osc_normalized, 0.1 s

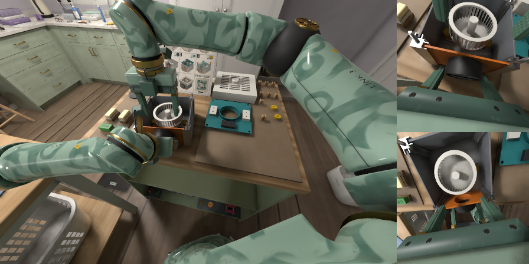R 510 -4 997, -5 2 -100, -35 -94 0, 80. L 462 16 905, 60 -22 -77, -36 -93 -1, 78. Base. Head -17 50. Camera 186 -22 1263, 61 -19 -77, -29 -96 0

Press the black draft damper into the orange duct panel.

[0.000, 0.000, 0.000, 0.000, 0.000, 0.000, -0.46, -0.006, 0.002, -0.003, 0.000, 0.000, 0.000, -0.31, 0.000, 0.000, 0.000, 0.000, 0.000]
